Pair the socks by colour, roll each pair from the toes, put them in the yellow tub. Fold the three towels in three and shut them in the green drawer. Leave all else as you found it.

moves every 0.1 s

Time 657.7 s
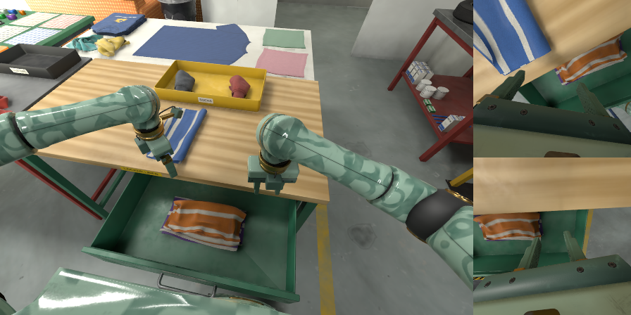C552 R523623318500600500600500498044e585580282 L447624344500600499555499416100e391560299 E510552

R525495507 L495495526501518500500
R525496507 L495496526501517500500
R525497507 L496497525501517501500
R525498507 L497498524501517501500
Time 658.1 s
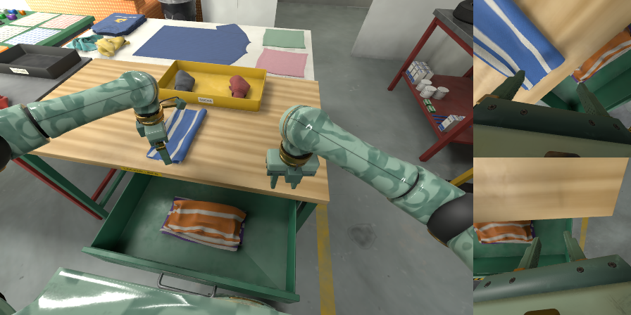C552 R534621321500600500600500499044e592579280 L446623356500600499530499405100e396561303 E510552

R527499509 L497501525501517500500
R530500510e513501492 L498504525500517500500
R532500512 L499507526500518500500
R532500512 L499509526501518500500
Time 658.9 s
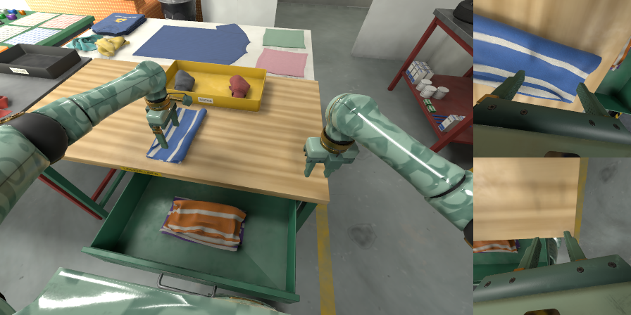C552 R558621330500600500600500499044e602577274 L444629376500600499482499402100e413564311 E510552

R504499501 L500510503501502500500
L499510501
R500499500 L499510500
L500510499
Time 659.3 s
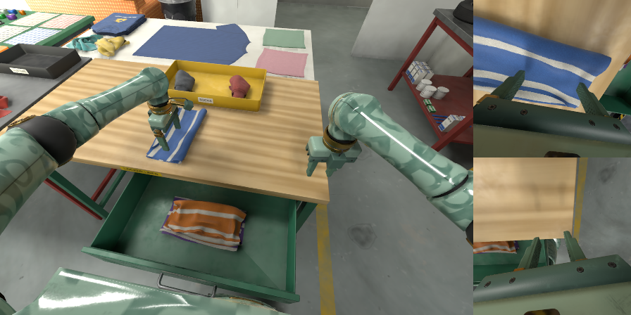C552 R559621330500600500600500498044e602577274 L444633377500600499480499402100e416566311 E510552

L500509499
L500508500
L501506500
L500505499
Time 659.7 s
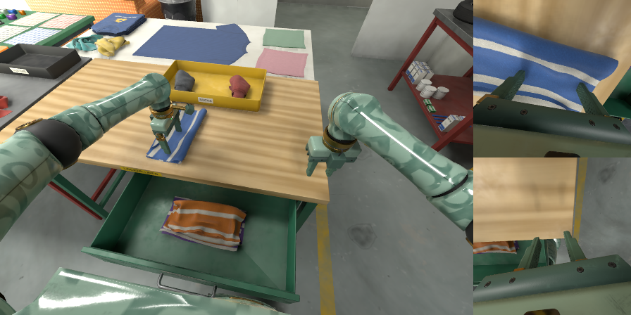C552 R559621330500600500600500498044e602577274 L445637377500600500480500402100e417568311 E510552

hold
hold
hold
L503501499500498500500
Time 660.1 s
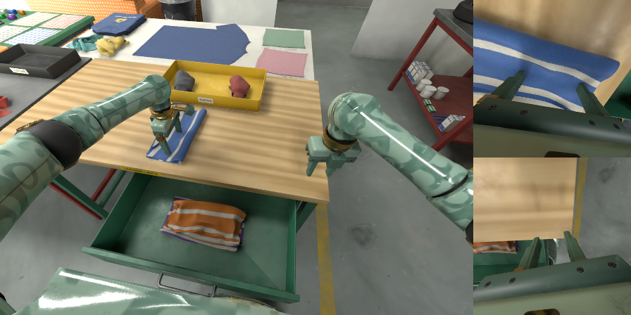C552 R559621330500600500600500498044e602577274 L444638377500600500480500402100e417568311 E510552

L506501498500496500500
L508501497500494500500
L510501496500493500500
L511501496500492500500
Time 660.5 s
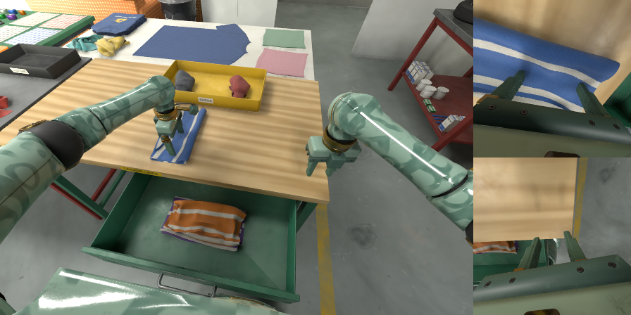C552 R559621330500600500600500498044e602577274 L448638376500600500490500401100e418568311 E510552

L512501496500492500500
L515501495500491500500
L517501495500490499500
L517501495500489499500e504498502
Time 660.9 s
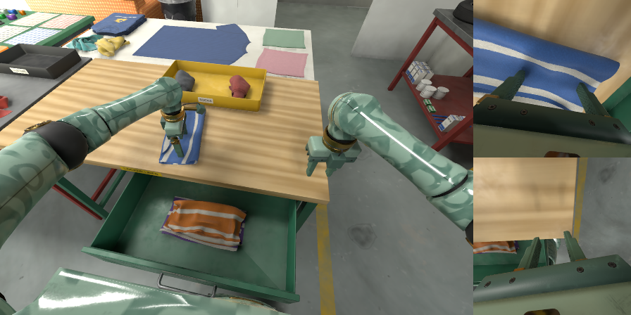C552 R559621330500600500600500498044e602577274 L454638374500600500504500400100e419569311 E510552

L518501495500488500500
L519501494500487500500
L519501494500487499500
L519501495500488499500
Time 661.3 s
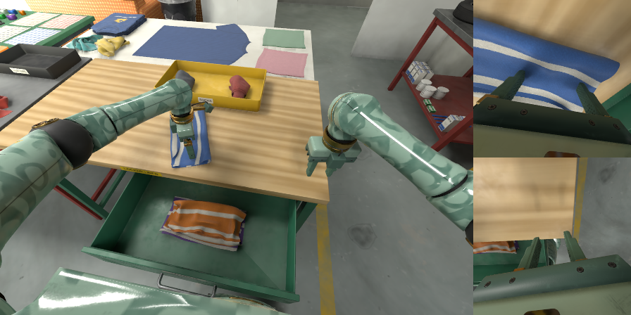C552 R559621330500600500600500498044e602577274 L461638372500600500523500403100e422568312 E510552

L518501495500488500500
L517501495500488500500
L517501495500490500500
L515501495500491500500
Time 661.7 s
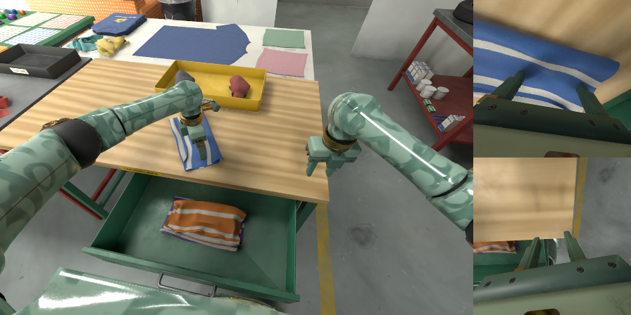C552 R559621330500600500600500498044e602577274 L468638370500600500539500408100e425569313 E510552

L513501496500491499500
L511501497500493499500
L509501497500495500500
hold
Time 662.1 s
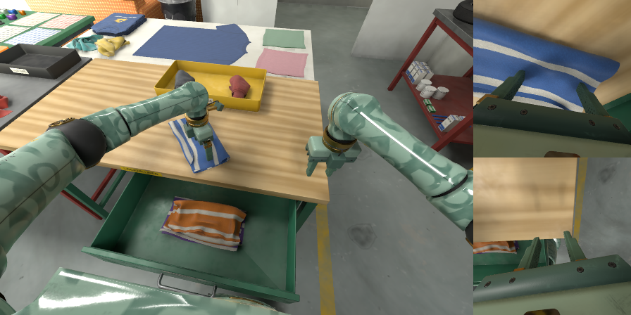C552 R559621330500600500600500498044e602577274 L472638369500600500547500412100e427569313 E510552

L502501499500499500500
hold
hold
L505501499500497500500
L509501497500494500500
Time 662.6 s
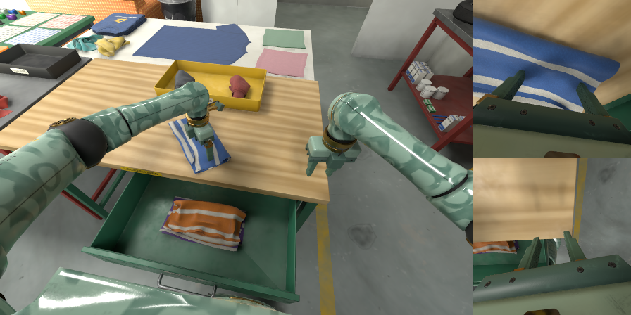C552 R559621330500600500600500498044e602577274 L473638369500600500549500413100e428569313 E510552

L512501496500493500500
L514501495500492500500
L516501495500490500500
L518501495500489499500
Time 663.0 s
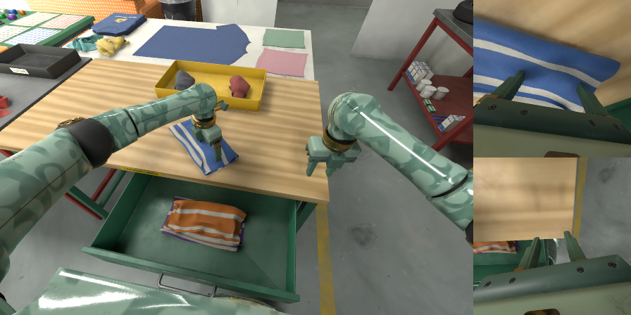C552 R559621330500600500600500498044e602577274 L479638367500600500560500420100e431569314 E510552

L519501494501488499500
L520501493500487500500
L521501493500486500500
L521501493500486500500
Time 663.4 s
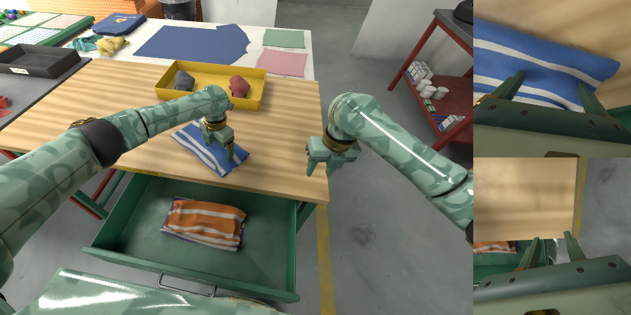C552 R559621330500600500600500498044e602577274 L487638364500600500574500433099e436570314 E510552

L522501493500486500500
L521501493500487500500
L521501493500487500500
L521501493500486500500
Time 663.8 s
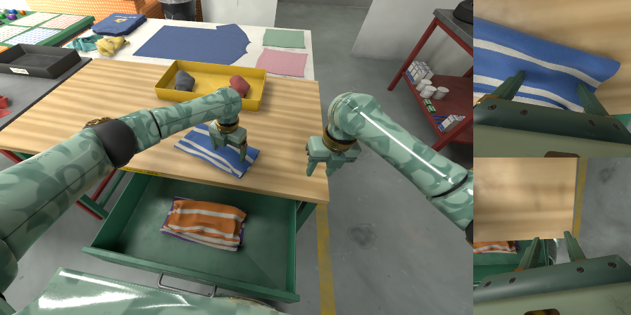C552 R559621330500600500600500498044e602577274 L496638362500600500586500449099e443570314 E510552

L520501494500487500500
L519501494500488500500
L517501494500489500500
L516501495501490500500
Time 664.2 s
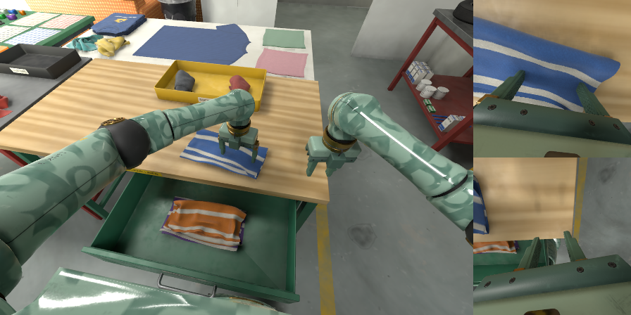C552 R559621330500600500600500498044e602577274 L504638359500600499594500466099e449570314 E510552

L514501495501491500500
L512501496500492500500
L510501497500494500500
L507501498500495500500
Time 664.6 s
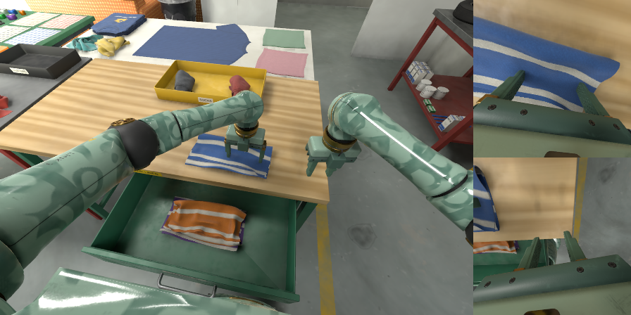C552 R559621330500600500600500498044e602577274 L509638358500600500597500478099e453570313 E510552

L504501498
hold
hold
L500498499
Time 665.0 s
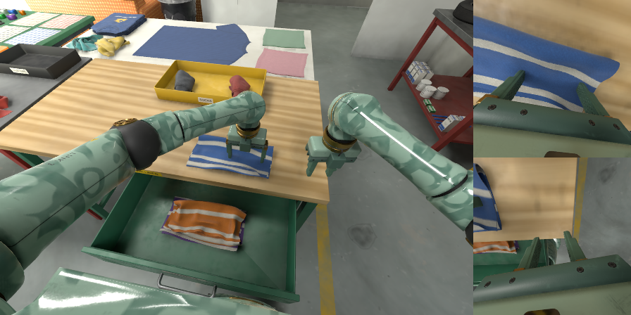C552 R559621330500600500600500498044e602577274 L510638357500600500598500480099e454570313 E510552

L500494499
L499490500
L498488500
L498488500
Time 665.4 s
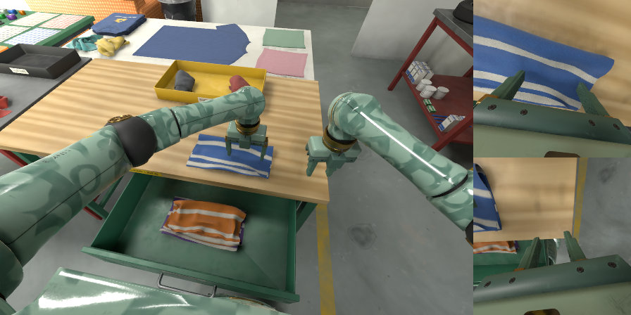C552 R559621330500600500600500498044e602577274 L509634357500600500598500480100e452568314 E510552

L499488500
L499490500
L499493500
L500496500e498495502
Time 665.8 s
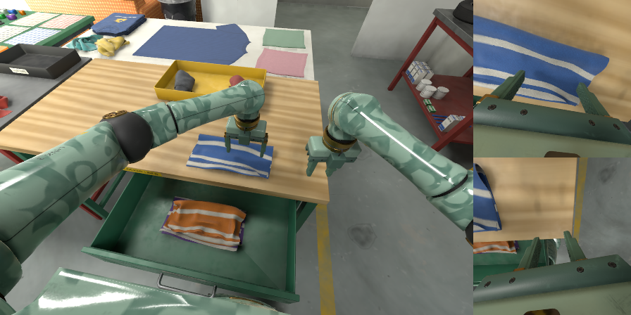C552 R559621330500600500600500498044e602577274 L509630357500600500598500480100e450567315 E510552

Le499496501
hold
hold
R494501503500500500506 L494499500500501500460
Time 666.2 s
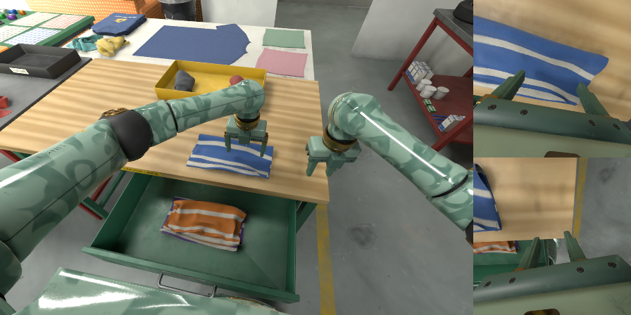C552 R559621331500600500600500498046e602577274 L508630357500600500598500480097e450566315 E510552

R488502507 L489498501500502500460
R484502510 L485498503500502500468
R482502512e480504510 L482498503500502500500
R479503513 L480497503500503500500
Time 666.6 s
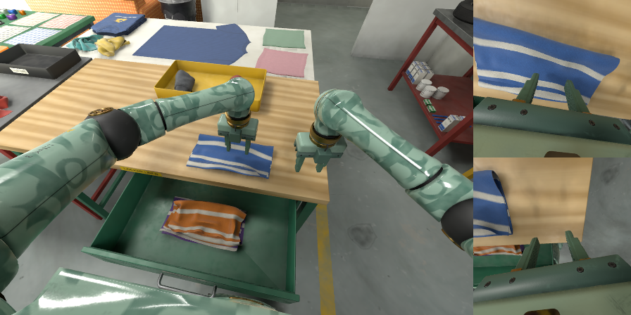C552 R553622335500600500600500498050e596578278 L502629359500600500597500477050e444566316 E510552

R476504515 L478497503500504500500
R475504516 L477497504500504500500
R475504516501501500500 L476497504500504500500
R475504516 L476497504500503500500
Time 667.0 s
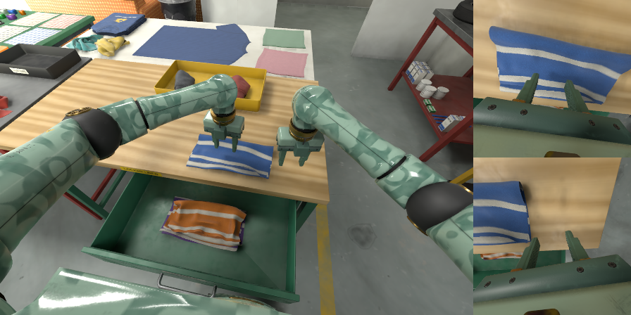C552 R541625343500600500600500498050e584578284 L491628361500600500596500471050e435565316 E510552

R475504516 L477497504500503500500
R476503515 L478497504499504500500
R478503514 L480497504499503500500
R481503512 L482497503500503500500
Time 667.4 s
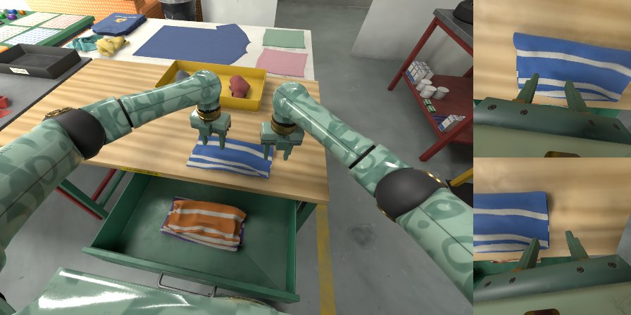C552 R531627350500600500600500498050e571575289 L482627363500600500594499466050e428565315 E510552

R483502511 L484498502
R487501509 L487498502500502500500
R491501506 L491498501
R496501503
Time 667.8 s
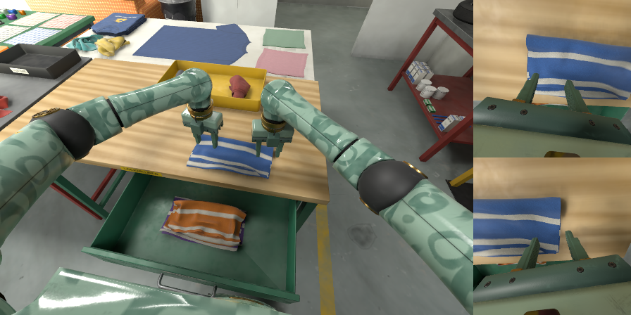C552 R526628353500600500600500498050e563572291 L477626364501600500593499463050e424565314 E510552

hold
R500499499 L500499500
hold
hold
hold
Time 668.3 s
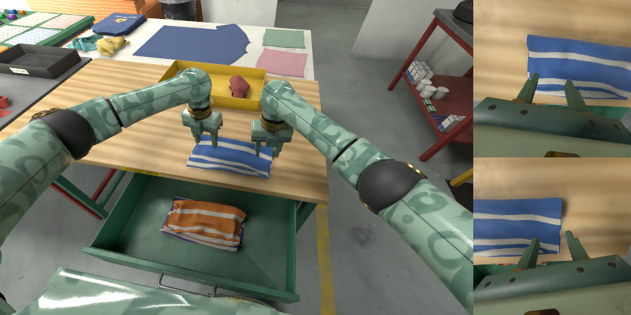C552 R526628353500600500600500498050e563572291 L477626364500600500593499463050e424564314 E510552

R497503500500500500496 L498503500500500501496
R495506500 L494506500
R493508501 L492509501
R493509501 L491510501
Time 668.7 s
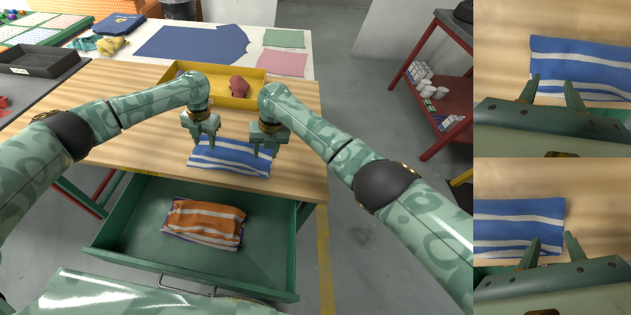C552 R524630354500600500600500497046e560572291 L475629364500600500593500463046e423565314 E510552

R494508500 L493510501
R496508500 L494510501
R497508500 L497509500
R499508500 L499508499
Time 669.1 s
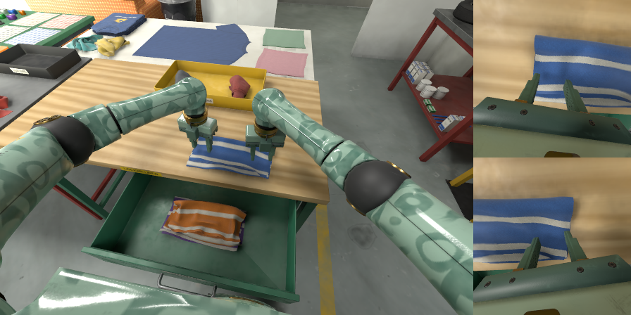C552 R522634354500600500600500498046e557573291 L472633365500600500593500463046e423568313 E510552

R500507499 L500508499
R500507499 L500508500
R500507500 L500507500
R500505500 L500506499
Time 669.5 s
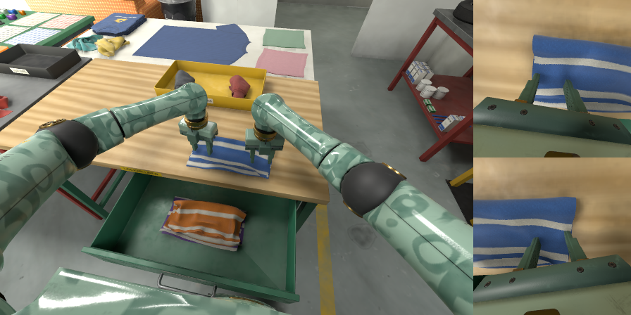C552 R522637354500600500600500497046e556573291 L472637365500600500593500463046e424569312 E510552

R500504499 L500505499
R500503499 L500504500
hold
L500503499
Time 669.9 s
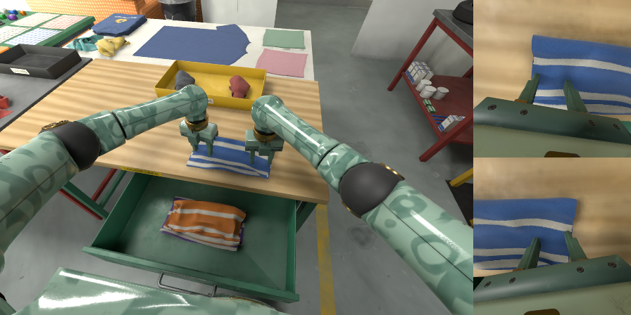C552 R522638354500600501600500498046e555573291 L472638365499600500593501464046e424570313 E510552

hold
hold
R497502500499500501490 L503503499500500499490
R495502500499500501490 L505503499500500499490
R496502500500500500494 L504503498500500499492
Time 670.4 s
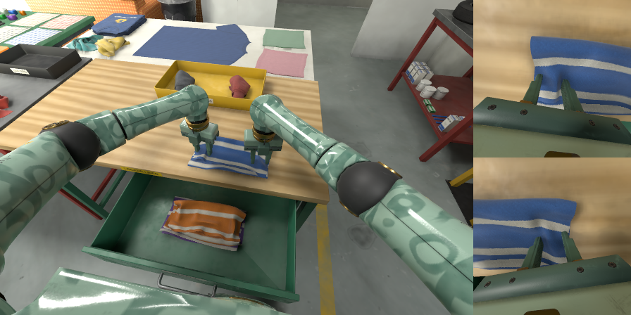C552 R521638354500600500600500498036e554573291 L473638365500600501593500464037e425570313 E510552

hold
L500503499499500500500
hold
hold
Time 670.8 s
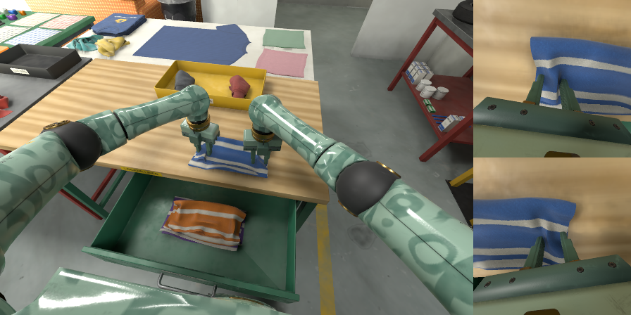C552 R520638354501600500600499498031e554573291 L473638365500600500593501463031e425570313 E510552

hold
R497502500500500501490 L503503498500500499490
R495502501500500501490 L505503498500500499490
R495502500500500501490 L504503498499500500494
R498502500
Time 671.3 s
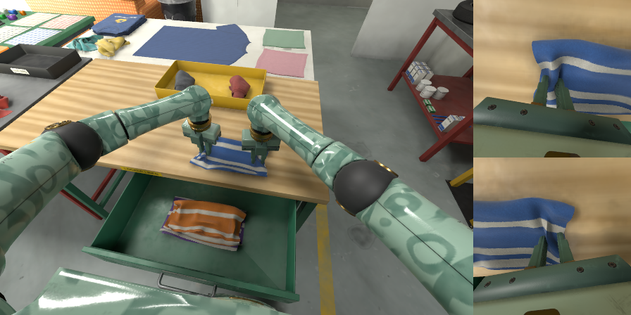C552 R519638355500600501600500498017e553572291 L475638365500600500593501464016e426570313 E510552

R500502500499500500497 L501503499
hold
hold
hold
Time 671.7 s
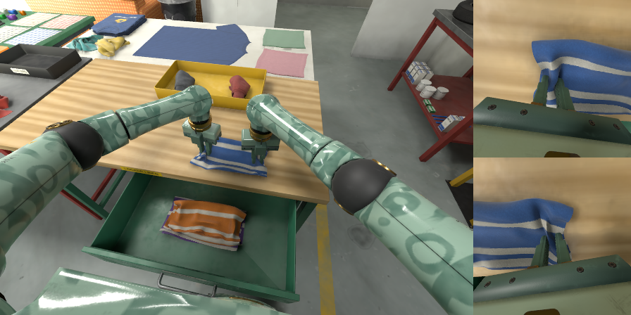C552 R519638355500600500600500498014e552572292 L475638365499600500593501464016e426570313 E510552

R498502500500500501493 L503503499500500499492
R496502501500500501493 L505503498500500499492
R498502500
L502503499500501500495
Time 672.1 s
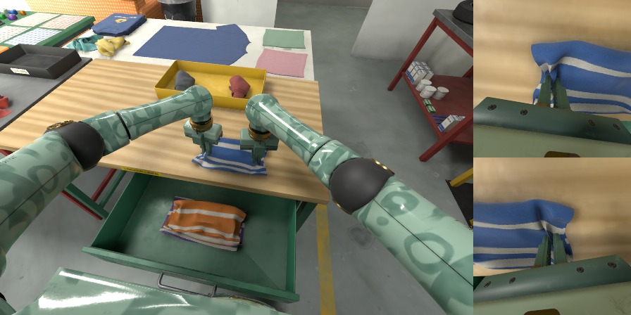C552 R518638355500600500600500498006e551571292 L476638364500600500593500464007e426570313 E510552

R500502500500500500500 L501503499
L500503499499500500500
hold
hold
